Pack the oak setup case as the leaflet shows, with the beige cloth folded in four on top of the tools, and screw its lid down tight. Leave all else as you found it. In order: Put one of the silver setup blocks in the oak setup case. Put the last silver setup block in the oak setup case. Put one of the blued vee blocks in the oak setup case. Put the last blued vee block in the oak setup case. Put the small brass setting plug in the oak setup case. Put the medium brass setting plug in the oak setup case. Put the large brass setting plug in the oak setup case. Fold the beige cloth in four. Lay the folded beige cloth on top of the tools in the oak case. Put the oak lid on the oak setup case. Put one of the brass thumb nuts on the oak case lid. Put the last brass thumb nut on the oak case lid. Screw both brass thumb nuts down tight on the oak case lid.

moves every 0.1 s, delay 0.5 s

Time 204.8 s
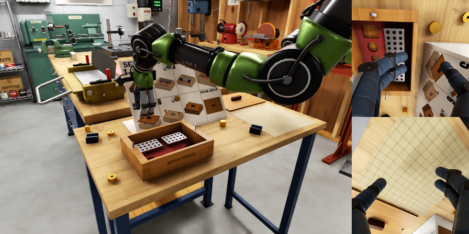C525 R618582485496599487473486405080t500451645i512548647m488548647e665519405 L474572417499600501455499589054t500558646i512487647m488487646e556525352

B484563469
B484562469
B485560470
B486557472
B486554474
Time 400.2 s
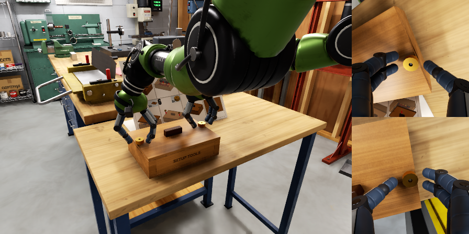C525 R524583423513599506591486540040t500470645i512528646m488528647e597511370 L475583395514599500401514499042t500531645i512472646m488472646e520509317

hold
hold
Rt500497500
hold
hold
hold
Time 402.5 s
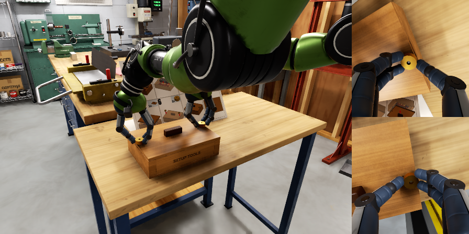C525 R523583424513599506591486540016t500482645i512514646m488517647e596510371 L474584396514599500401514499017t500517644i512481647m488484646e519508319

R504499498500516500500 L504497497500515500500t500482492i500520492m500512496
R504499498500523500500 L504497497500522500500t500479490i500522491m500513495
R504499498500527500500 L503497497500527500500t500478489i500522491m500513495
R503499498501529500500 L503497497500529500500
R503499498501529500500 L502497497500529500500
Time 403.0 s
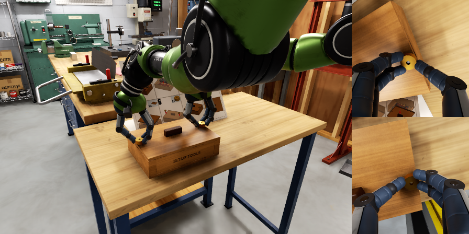C525 R523584424513599506591486538014t500484644i512513645m488517646e596511371 L474584396514599500401514500014t500515643i512481646m488487645e519508319

R503499499501527500500i500487494 L501497497500527500500
R503499499500524500500 L501497498501524500500
R502499499500517500500 L500497498501517501500
Li500523490
hold
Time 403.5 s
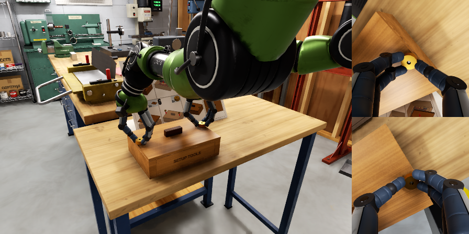C525 R524584424514599501599486505013t500484644i512511645m488517647e598512368 L474584396514599495407514533013t500515643i512482646m488488645e520510315

L499498497500501500500
Ri500488495m500476489
L499497497500502500500
L500497497500507500500
L500498497500514500500
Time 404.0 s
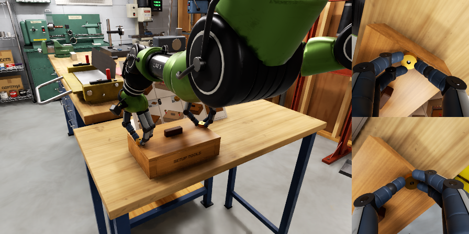C525 R524584424514599497597486480013t500484644i512511644m488517647e599513366 L475584396511599493419513557012t500515643i512481646m488489645e520511313

L500498497500518500500
L500498497500519500500
L500498497500514500500t500479490i500524489m500510495
hold
hold
hold
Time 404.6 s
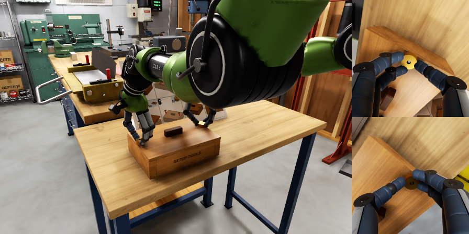C525 R524584424514599497597486480013t500484644i512511644m488517647e599513366 L475584396511599491426514566012t500515643i512481646m488489645e520511312

hold
R503497497500500500500t500512495i500494498m500487495 L498496495499499500500t500489496i500513496m500505498
R503496495500496500500t500501500i500499500m500499500 L498495494499495501500t500501500i500501500m500501500
R503496495500484499500t500499500i500502500m500501500 L498495494499479501500t500501500i500499500m500499500
R502497496501470499500t500498500i500503500m500503500 L498496494499461501500t500502500i500497500m500498500
R501497497500461500500t500498499i500504500m500505500 L498497495500448500500t500502499i500496499m500497499
R501498498500458500500t500494500i500511501m500509500 L499498496500444500500t500507500i500492500m500490500
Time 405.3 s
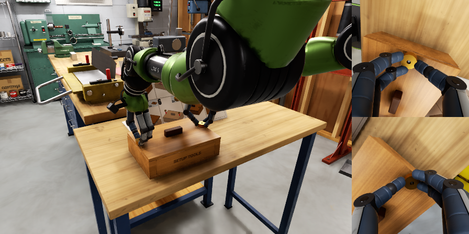C525 R524584424514599497597486480013t500484644i512511645m488517647e600513366 L475584396510599490435514574012t500515643i512481646m488490644e520511312

R500498499500461500500t500490500i500513501m500510500 L499499498500448501500t500511500i500492500m500485500
R501499499500467500500t500489500i500512501 L500499499499457501500t500512501m500484501
R501499499499479500500t500495501 L500499500499473501500t500506501m500492501
Lt500501501
L500498500500496500500
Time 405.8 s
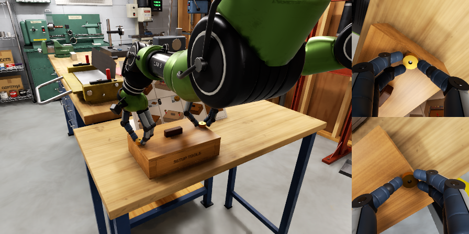C525 R524583423515599502599485508021t500479645i512514645m488519647e599512367 L475583395513599493412514545021t500520644i512479647m488485645e520511313

R500499499500499500500t500501500i500501501 L501498499500499500500
R500499499
Ri500501500
Rt500504500i500496500m500495500 L500500499t500496500i500504500m500504500
R500501500500501500500t500512500i500487500m500488500 L500501500t500488500i500512500m500511500
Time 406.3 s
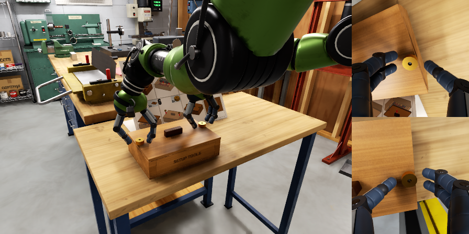C525 R524583423512599507586486548042t500469645i512527646m488529647e597511370 L474583394514599501401514491043t500531645i512471647m488470646e519509318

R500502500t500512500i500488500m500488500 L500502500500501500500i500512500m500511500
Rt500512500i500487500m500487500 L500502499t500488500i500512500m500511500
R500500500500501500500t500503499i500498499m500497499 Lt500497499i500503499m500502499
Rt500510496i500494497m500494497 Lt500490496i500508497m500507498
Rt500519490i500488493m500487493 Lt500481491i500516493m500513495
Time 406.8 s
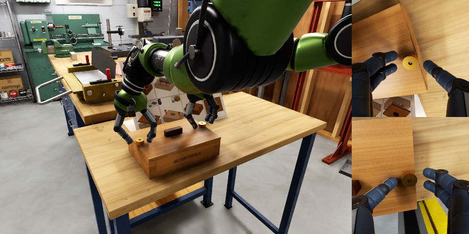C525 R524583423512599507586486549039t500471646i512527647m488527647e597511370 L475583394514599501401514490038t500528645i512473647m488472646e519508318

Rt500524487i500483492m500483492 Lt500476488i500521491m500518493
Rt500523488i500485494
Rt500524489i500484494m500482493 Lt500477489i500522491m500518493
hold
hold
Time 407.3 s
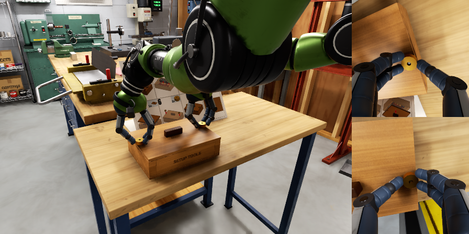C525 R524583423513599507587486548017t500481645i512515646m488516646e596510371 L474584394514599501401514491017t500517645i512482646m488483646e519508318

R502498500501510500500 L503499499500509500500
R503499500501520500500 L504499498500519500500
R503499500501529501500 L504499498500528500500
R503499500500533501500 L504499498500533500500
R503499499500535501500i500487494m500480491 L503499498500535500500
R503499498500535500500i500490496m500478490 L503499498500535500500
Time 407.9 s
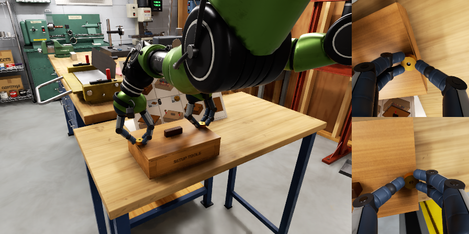C525 R524584423513599507588485546014t500483644i512513645m488515645e596511370 L474584394514599501401514494015t500516644i512483646m488485645e519509318

R503500497500533500500i500494498m500476489 L502499498500533500500
R503500497500531500500i500500501m500474488 L502499497500531500500m500513494
R502500497500527500500 L502499497500527500500
R502500497500522500500 L501499497500522500500
R502500497500514500500i500502501m500472487 L501499497500514500500
